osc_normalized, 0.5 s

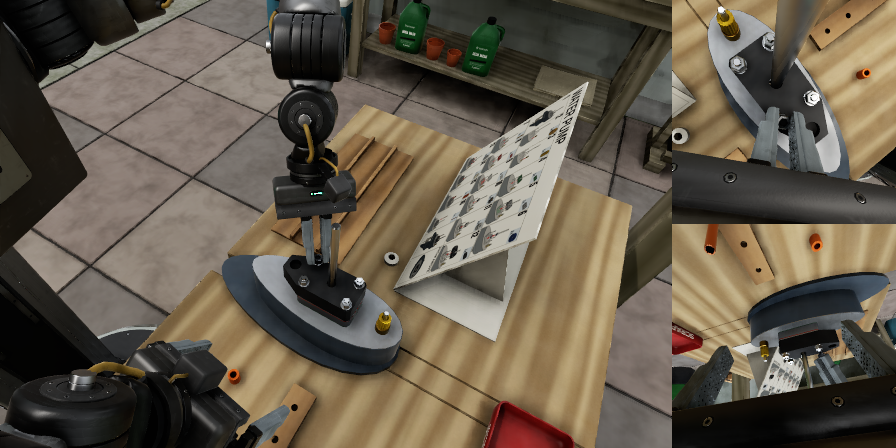R 469 -9 992, 17 56 -81, -96 29 0, 110. L 479 213 950, 22 -38 -90, -86 -51 0, 12. Base. Camera 602 -128 1468, -18 61 -77, 94 34 5

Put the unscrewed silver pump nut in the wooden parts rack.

[0.000, 0.000, 0.000, 0.000, 0.000, 0.000, -1.00, 0.005, 0.001, -0.002, -0.002, 0.000, 0.594, 1.00, 0.000, 0.000, 0.000]
